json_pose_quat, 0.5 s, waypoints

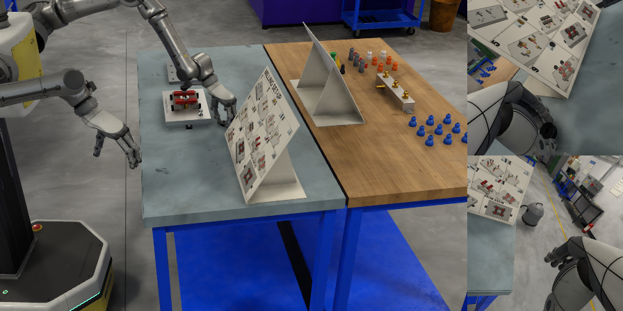R 502 -448 212, 0 1 -100, 94 -34 0, 104, tips 9 -10 133, 25 112 135, 6 113 135, -11 113 131. L 776 98 17, 3 -2 -100, -87 50 -3, 21, tips 15 -31 134, 25 -69 135, 7 -69 136, -11 -44 68. Base. Camera 843 -1717 1035, -1 84 -54, 100 2 0
{"right": {"position": [0.502, -0.448, 0.212], "rotation": [0.002, -0.819, -0.574, -0.001], "gripper": 0.104, "thumb": [0.009, -0.010, 0.133], "index": [0.025, 0.112, 0.135], "middle": [0.006, 0.113, 0.135], "ring": [-0.011, 0.113, 0.131]}, "left": {"position": [0.776, 0.098, 0.017], "rotation": [0.008, -0.501, 0.865, -0.016], "gripper": 0.021, "thumb": [0.015, -0.031, 0.134], "index": [0.025, -0.069, 0.135], "middle": [0.007, -0.069, 0.136], "ring": [-0.011, -0.044, 0.068]}, "base": [0.000, 0.000, 0.000]}

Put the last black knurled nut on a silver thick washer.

{"left": {"position": [0.776, 0.098, 0.032], "rotation": [0.008, -0.502, 0.864, -0.015], "gripper": 0.007, "thumb": [0.017, -0.047, 0.130], "index": [0.025, -0.062, 0.134], "middle": [0.007, -0.061, 0.133], "ring": [-0.011, -0.045, 0.062]}}
